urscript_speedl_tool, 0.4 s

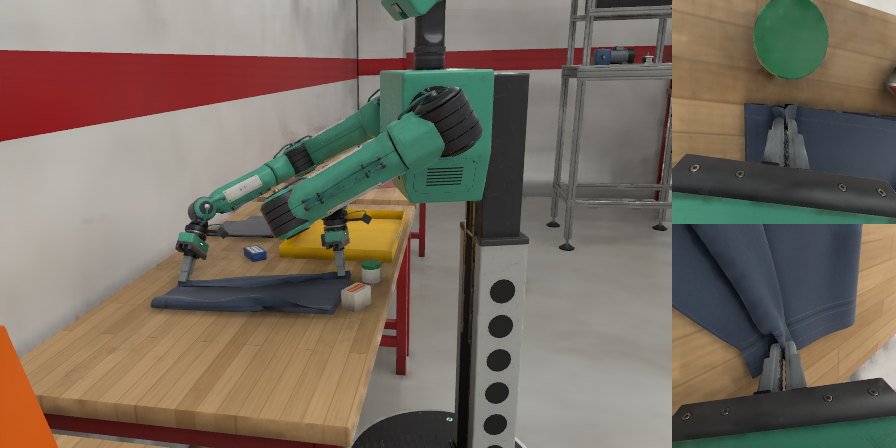R -444 576 1517, -19 81 -55, -17 -58 -80, 5. L 2 576 1546, 10 98 -20, -21 -17 -96, 3. Base. Camera 604, -1 27 96, 100 2 0

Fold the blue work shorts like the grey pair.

speedl(in_tool([-0.001, -0.001, 0.000, 0.00, 0.01, 0.00]), a=5) # right
rq_move(212) # right
speedl(in_tool([-0.001, 0.000, 0.002, 0.00, 0.00, 0.00]), a=5) # left
rq_move(219) # left
set_base([0.000, 0.000, 0.000])
